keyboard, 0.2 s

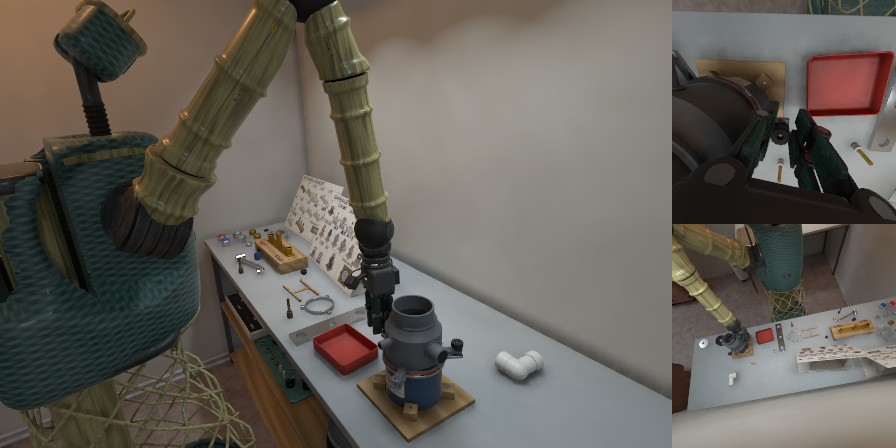R 69 519 795, 2 100 -3, -26 4 96, 24. Base. Camera 667, -2 32 95, 100 7 0

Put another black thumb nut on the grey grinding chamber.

> r1 w7 e25 l1 x13
